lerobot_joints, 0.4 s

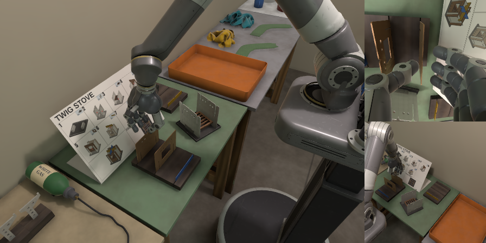R joints -15 39 17 104 -36 40 38, 579 257 171, 14 0 -99, 99 0 14, 21, tips 0 -23 176, 30 21 178, 0 21 178, -30 22 178. Torso joints 896. Base. Camera 118 760 810, 38 -63 -68, -86 -51 -1
{"j1.pos": -14.6, "j2.pos": 38.5, "j3.pos": 17.1, "j4.pos": 103.7, "j5.pos": -36.0, "j6.pos": 39.9, "j7.pos": 37.9, "grip.pos": 14, "thumb_x.pos": 0.0, "thumb_y.pos": -23.5, "thumb_z.pos": 175.5, "index_x.pos": 30.3, "index_y.pos": 21.2, "index_z.pos": 177.8, "middle_x.pos": 0.0, "middle_y.pos": 21.3, "middle_z.pos": 178.0, "ring_x.pos": -30.3, "ring_y.pos": 21.5, "ring_z.pos": 177.9, "t1.pos": 895.9, "forward.pos": 0.0, "left.pos": 0.0, "turn_left.pos": 0.0}

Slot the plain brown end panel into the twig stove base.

{"j1.pos": -15.0, "j2.pos": 40.5, "j3.pos": 16.5, "j4.pos": 104.0, "j5.pos": -36.9, "j6.pos": 37.4, "j7.pos": 40.1, "grip.pos": 8, "thumb_x.pos": 0.0, "thumb_y.pos": -20.0, "thumb_z.pos": 175.5, "index_x.pos": 30.3, "index_y.pos": 17.2, "index_z.pos": 177.8, "middle_x.pos": 0.0, "middle_y.pos": 16.8, "middle_z.pos": 178.0, "ring_x.pos": -30.3, "ring_y.pos": 17.0, "ring_z.pos": 177.9, "t1.pos": 895.6, "forward.pos": 0.1, "left.pos": 0.0, "turn_left.pos": 0.0}
